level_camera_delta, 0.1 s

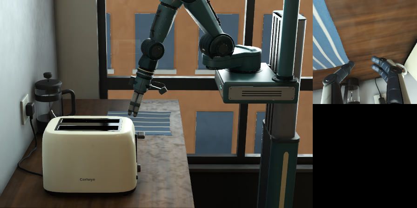R -75 603 1717, -29 95 -9, -7 -11 -99, 36, tips 0 -30 122, 10 21 123, -10 21 123. Camera 724, 0 32 95, 100 -1 0

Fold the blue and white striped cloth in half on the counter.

R544514531501517484489t500508499i500497500m500497500
